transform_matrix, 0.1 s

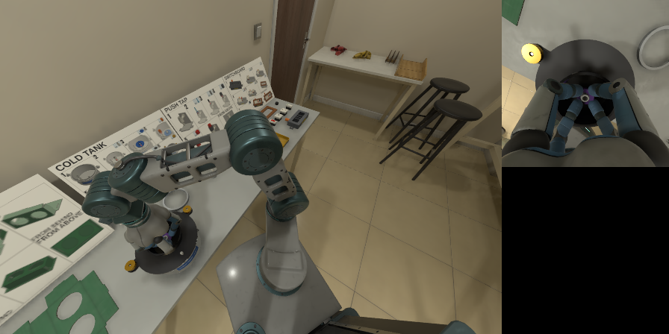R 276 302 136, 0 0 -100, 30 -95 0, 21, tips 0 -19 156, 20 0 156, 0 21 156, -20 0 155. Base. Camera 10 130 680, 58 -28 -77, -43 -90 0
matrix: 0.953 0.304 0.000 0.276 0.304 -0.953 0.003 0.302 0.000 -0.003 -1.000 0.136; gripper: 0.021; thumb: 0.000 -0.019 0.156; index: 0.020 0.000 0.156; middle: 0.000 0.021 0.156; ring: -0.020 0.000 0.155
base: 0.000 0.000 0.000

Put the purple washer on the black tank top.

matrix: 0.953 0.304 0.000 0.275 0.304 -0.953 0.002 0.303 0.000 -0.002 -1.000 0.136; gripper: 0.035; thumb: 0.000 -0.028 0.157; index: 0.028 0.000 0.157; middle: 0.000 0.028 0.157; ring: -0.028 0.000 0.157
base: 0.000 0.000 0.001
